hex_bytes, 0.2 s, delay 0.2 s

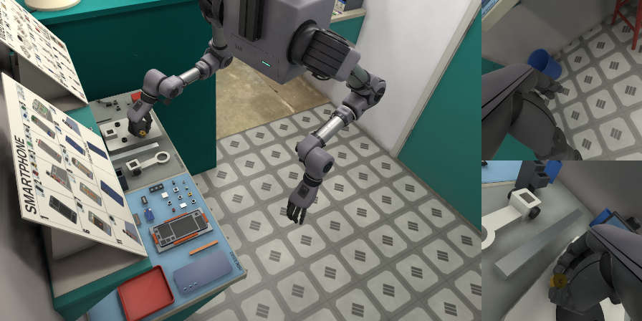R -351 959 1025, 1 100 -1, -73 0 -68, 17, tips 15 31 124, 22 63 125, 5 63 125, -12 41 58, -27 39 53. L 277 1031 740, 31 94 16, 73 -34 59, 96, tips 15 12 123, 26 -105 124, 5 -106 125, -16 -106 122, -40 -102 103. Base. Camera 1857, 4 73 68, 100 -5 0

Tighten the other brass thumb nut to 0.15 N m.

8058017FF7FD803D1CF9A8008008008008008008008008007FF80E7F7800800800800800800800800800000800800800800800800800800800800800800800800800800800800
